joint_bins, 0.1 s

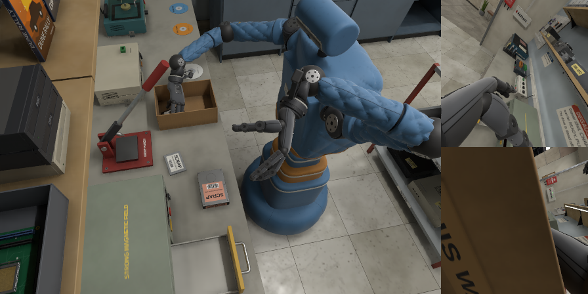R joints 80 37 -77 77 110 -48 -89, 647 -125 21, 50 19 -85, -24 97 7, 84, tips 16 -3 124, 29 101 125, 6 95 125, -17 95 121. L joints 18 132 27 118 -97 84 -2, 474 429 479, 95 5 -30, 17 -91 38, 96, tips 17 13 122, 29 -106 124, 6 -107 125, -18 -107 121. Torso joints 297. Camera 609 775 1032, -12 -55 -83, -98 19 1

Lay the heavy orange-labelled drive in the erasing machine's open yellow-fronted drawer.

130 129 129 129 128 126 131 218 128 128 128 127 127 128 128 128 128 128 128 128 128 128 128 128 128 128 128 255 128 128 128 128 128 128 128 128 128 128 128 128 128
